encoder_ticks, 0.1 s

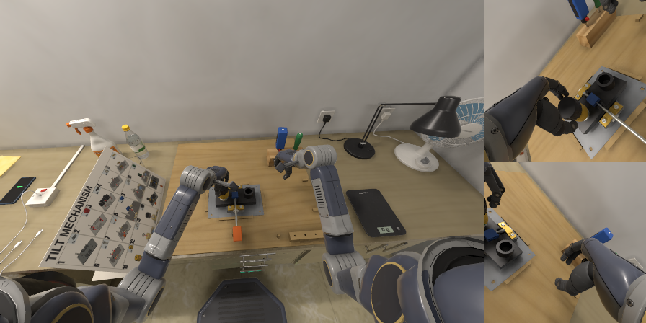R joints 33 23 -33 98 21 -80 -10, 524 -200 185, 0 0 -100, 96 28 0, 37, tips 15 21 124, 24 73 125, 6 73 125, -10 41 66, -21 39 60. L joints 13 18 -39 96 7 -73 9, 497 50 142, 0 -1 -100, -94 33 0, 56, tips 15 -12 125, 24 -82 126, 6 -82 126, -10 -41 65, -21 -39 59. Torso joints 672. Base. Head -4 50. Camera 110 -6 759, 64 -5 -77, -7 -100 0
2419,2307,1669,3167,2285,1136,1931,37,15,21,124,24,73,125,6,73,125,-10,41,66,-21,39,60,2195,2251,1607,3136,2122,1222,2150,56,15,-12,125,24,-82,126,6,-82,126,-10,-41,65,-21,-39,59,672,0,0,2048,2000,2616

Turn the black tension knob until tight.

2419,2307,1669,3166,2285,1136,1931,38,14,21,124,24,73,125,6,74,125,-10,41,66,-21,39,60,2092,2274,1596,3114,1911,1123,2527,56,15,-11,125,23,-83,126,6,-82,126,-10,-41,66,-21,-39,60,672,0,0,2048,2000,2616
